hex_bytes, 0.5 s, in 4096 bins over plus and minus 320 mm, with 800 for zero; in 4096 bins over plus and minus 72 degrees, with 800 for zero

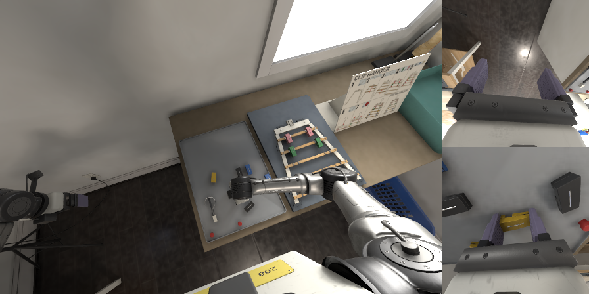R 73 780 75, -1 100 0, 33 0 -94, 48. L -518 589 14, 0 100 0, 95 0 31, 94. Base. Head -18 69. Camera 800, 0 93 36, 100 0 0

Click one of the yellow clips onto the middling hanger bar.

80F7FA767800800800A19800800800800800800000800800800800800
